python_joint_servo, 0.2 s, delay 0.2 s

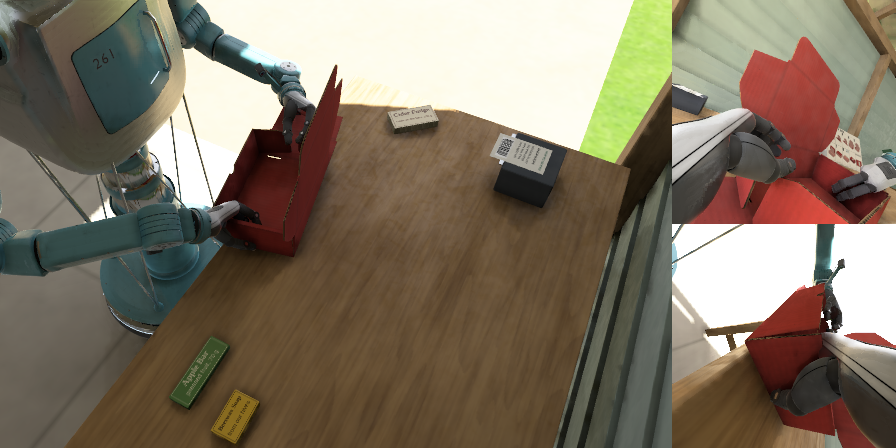R joints 20 37 -37 106 63 -49 -81, 445 -117 800, 55 13 -83, -18 98 4, 5, tips 13 38 123, 21 57 124, 4 59 124. L joints -6 12 0 93 115 -50 -39, 408 116 857, 11 -98 -19, -93 -4 -36, 17, tips 15 -47 123, 21 -77 125, 3 -80 125. Torso joints 313. Base. Camera 857 -576 1689, -26 52 -81, 90 43 0
right.servo_j([0.350, 0.639, -0.644, 1.856, 1.102, -0.855, -1.420])
right.gripper.move(0.005)
right.move_thumb(0.013, 0.038, 0.123)
right.move_index(0.021, 0.057, 0.124)
right.move_middle(0.004, 0.059, 0.124)
left.servo_j([-0.104, 0.207, 0.000, 1.628, 2.001, -0.876, -0.685])
left.gripper.move(0.017)
left.move_thumb(0.015, -0.047, 0.123)
left.move_index(0.021, -0.077, 0.125)
left.move_middle(0.003, -0.080, 0.125)
torso.move(0.313)
base.move(0.000, 0.000, 0.000)

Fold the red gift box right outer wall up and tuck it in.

right.servo_j([0.338, 0.637, -0.654, 1.828, 1.117, -0.821, -1.482])
right.gripper.move(0.000)
right.move_thumb(0.015, 0.044, 0.121)
right.move_index(0.021, 0.053, 0.123)
right.move_middle(0.004, 0.057, 0.123)
left.servo_j([-0.110, 0.222, -0.004, 1.672, 1.987, -0.854, -0.642])
left.gripper.move(0.025)
left.move_thumb(0.015, -0.023, 0.124)
left.move_index(0.021, -0.071, 0.125)
left.move_middle(0.004, -0.071, 0.125)
torso.move(0.312)
